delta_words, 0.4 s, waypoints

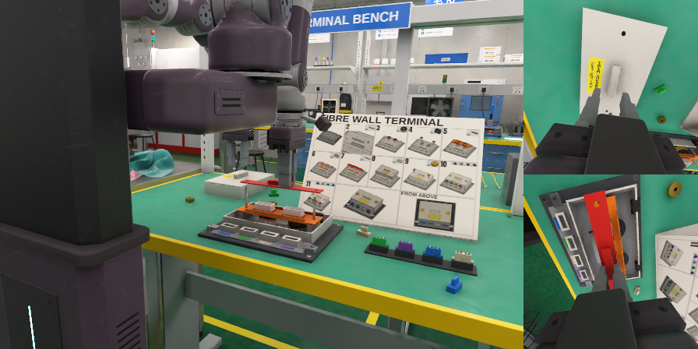R 61 184 810, 0 100 -1, 47 0 88, 13. L -75 212 1185, 0 100 0, 87 0 -50, 38. Base. Camera 308, 0 21 98, 100 -2 0

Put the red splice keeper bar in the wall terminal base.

R left 4 down 8 away 4 tipaway 0 close 13 L right 1 tipaway 0 B500500500
